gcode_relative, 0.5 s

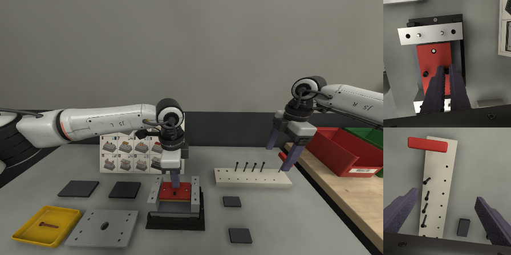R 521 -331 179, 0 0 -100, -100 4 0, 102. L 442 51 139, 0 0 -100, 100 2 0, 9. Base. Camera 160 0 527, 86 -1 -51, -1 -100 0

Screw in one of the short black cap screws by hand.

T2 G91 G1 X-0.8 Y0.8 Z0.0 A0.1 B0.1 C-58.3 S0.4
